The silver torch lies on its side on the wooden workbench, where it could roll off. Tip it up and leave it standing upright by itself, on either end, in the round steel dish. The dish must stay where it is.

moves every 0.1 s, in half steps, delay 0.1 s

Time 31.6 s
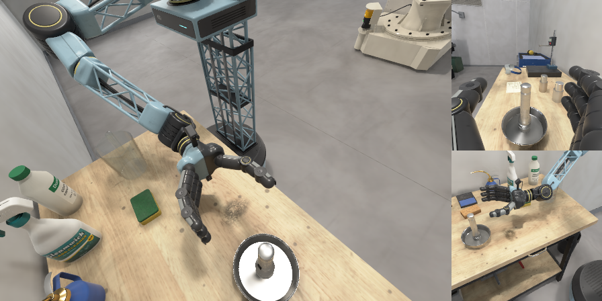C550 R489589294555495417417502445135t500420676i530579678m500578678r470578678e367542412

R491474519
R493482513
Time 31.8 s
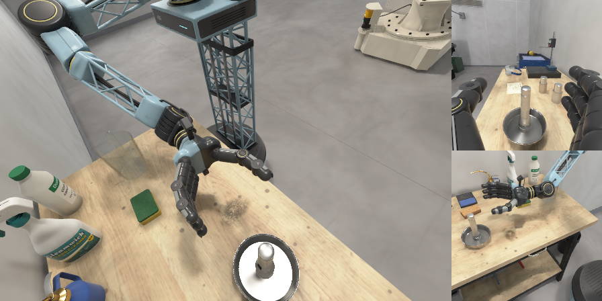C550 R488586296555495417417502444135t500419676i530579678m500578678r470578678e365539413

R494488506
hold
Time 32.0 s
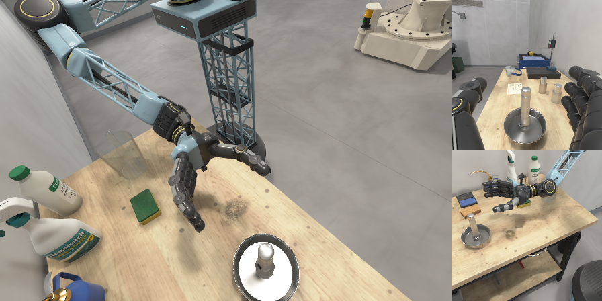C550 R487584297555495417417502444135t500419676i530579678m500578678r470578678e364536414

R498498502
hold
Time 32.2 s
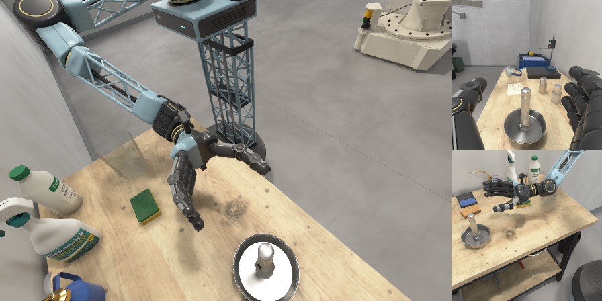C550 R487584297556495417417502444135t500419676i530579678m500578678r470578678e364536414

hold
hold
